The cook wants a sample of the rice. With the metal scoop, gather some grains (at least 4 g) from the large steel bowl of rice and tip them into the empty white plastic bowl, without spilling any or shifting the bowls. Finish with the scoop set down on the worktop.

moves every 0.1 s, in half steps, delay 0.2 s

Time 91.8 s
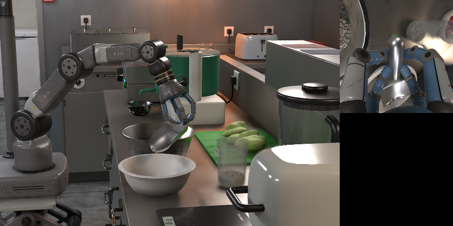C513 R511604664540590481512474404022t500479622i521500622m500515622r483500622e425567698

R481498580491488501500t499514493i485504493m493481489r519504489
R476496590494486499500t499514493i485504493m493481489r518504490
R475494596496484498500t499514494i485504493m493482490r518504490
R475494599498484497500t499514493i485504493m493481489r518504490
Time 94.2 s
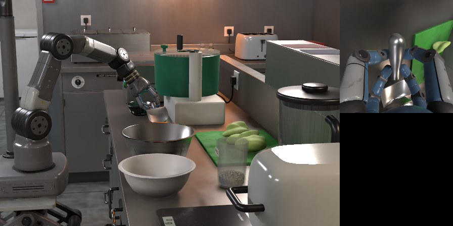C513 R484621780559581498560454434023t500479622i521500622m500515622r482500622e403556735

R496548505500496500500t499513494i485504493m493481489r518504490
R498536501t499513494i485504493m493481489r518504490
R497524499t499513494i485505493m493481489r518504490
R496516498t499513494i485505493m493481489r518504490
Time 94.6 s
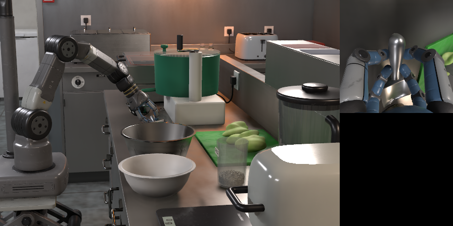C513 R484634783559581500562454436023t500479622i521500622m500515622r482500622e406558739

R499510498t499513494i485505493m493481489r518504490
R499504498t499513494i485505493m493481489r518504490
Rt499513494i485505493m493481489r519504489
Rt499513494i485505493m493481489r520504489
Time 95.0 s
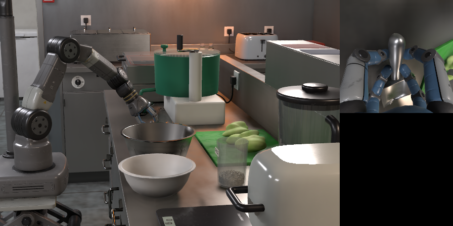C513 R484639783559581500562455436023t500479622i521500622m500515622r482500622e407560740

Rt499513494i485505493m493482490r519504489
Rt499513494i485505494m493482490r519504490
Rt499513494i485505494m493481490r519504490
Rt499513494i485505493m493481489r519504489
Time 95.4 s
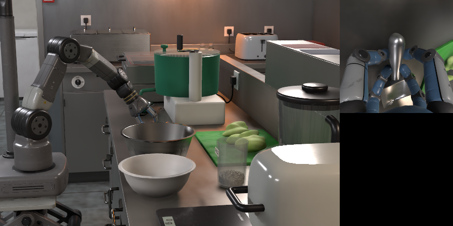C513 R484639783559581500562454436023t500479622i521500622m500515622r483500622e407560740

R498498494t499513494i485505493m493481489r520504489
Rt499513494i485505493m493481489r520504489
Rt499513494i485505493m493482490r519504489
Rt499513494i485505493m493482489r519504489
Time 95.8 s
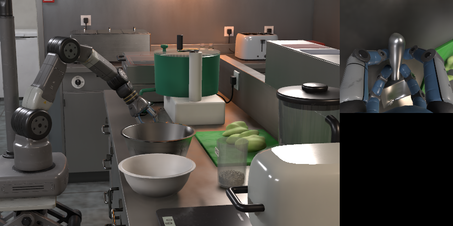C513 R484639783559580500562454436023t500479622i521500622m500515622r483500622e407560740

Rt499513494i485505493m493481489r519504489
Rt499511496i488503495m497484492r516502492
Rt500504498i495502498m498494497r506502497
Rt500499500i501500500m500501500r499500500
Rt500497500i503500500m500503500r497500500
Rt500496500i505500500m500505500r495500500
Rt500484500i516500500m500522500r481500500
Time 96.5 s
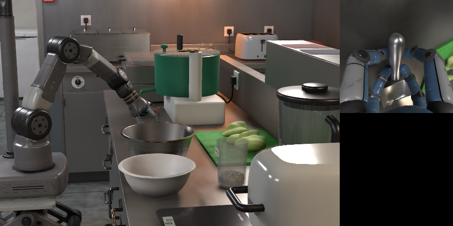C513 R484639783559580500562454436025t500478622i522500622m500516623r482500622e407560740

Rt500477500i525500500m500529499r474500500
Rt500484500i517500501m500522500r480500501
R498496497t500493500i508500500m500511500r490500500
Rt500495501
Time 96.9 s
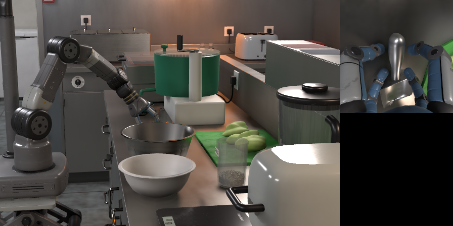C513 R484639783559580500562454436055t500464623i535500623m500533623r467500622e407560740

Rt500495501r499500500
hold
Rt500494501m500499500
R496496498
R494494499t500493501
R489488498
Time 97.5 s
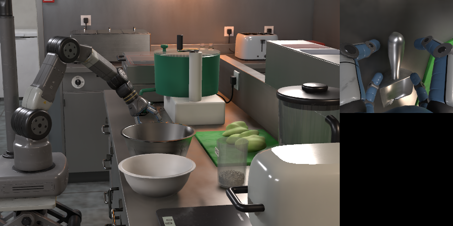C513 R483638783559581500562455436071t500459623i543500623m500544623r457500623e407559740

R483478497
R476466497t500501499
R470458498t500503499
R467450498t500504499
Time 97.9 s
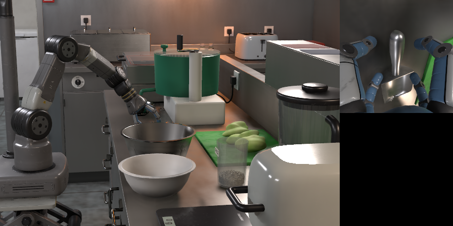C513 R481636782559581500562454436076t500453624i543500623m500543623r457500623e405558738

R466444496t500502500
R464434493
R468428488
R471426486
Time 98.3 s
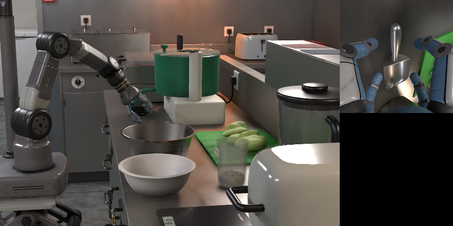C513 R474626782559580501562454436073t500456623i543500623m500543623r457500623e399554734

R474426483
R481438486
R486454490
R493474493
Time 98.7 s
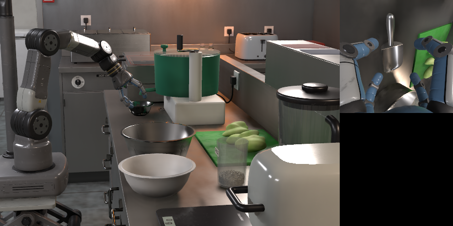C513 R468610780559581501562455436073t500457623i543500623m500543623r457500623e392551727

hold
R501496497
hold
hold
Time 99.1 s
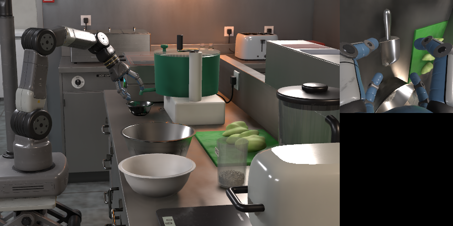C513 R466604778559581501563455437073t500457623i543500623m500543623r457500623e390551725

R498498497
hold
hold
hold
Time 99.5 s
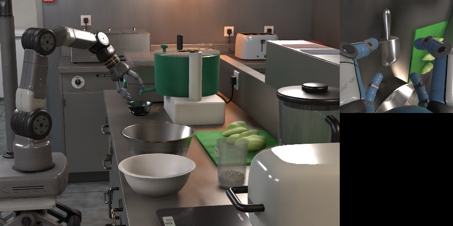C513 R466604778559581500562455436073t500457623i543500623m500543623r457500623e390551725

hold
hold
hold
hold
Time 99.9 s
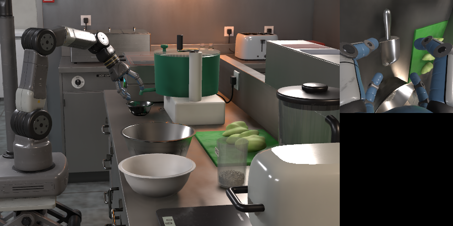C513 R466604778559581500562455436073t500457623i543500623m500543623r457500623e390551725

done
